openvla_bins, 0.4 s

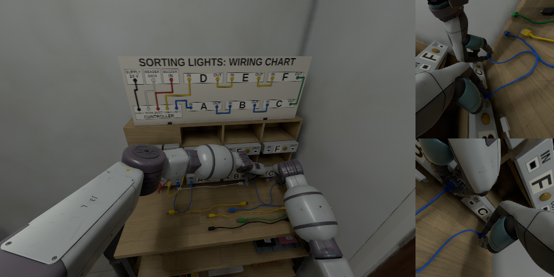R 425 249 873, 38 77 51, 3 -56 83, 2, tips 22 42 153, 24 74 155, 9 56 79. L 267 226 909, -4 53 85, -98 16 -15, 0, tips 22 -44 153, 25 -74 156, 9 -56 79. Base. Head 0 29. Camera 694, 0 -88 -48

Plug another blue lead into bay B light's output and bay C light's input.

128 128 128 128 128 128 0 128 128 128 128 128 128 128 128 128 128 128 128 128 128 128 8 124 150 136 124 106 137 128 128 128 128 128 128 128 128
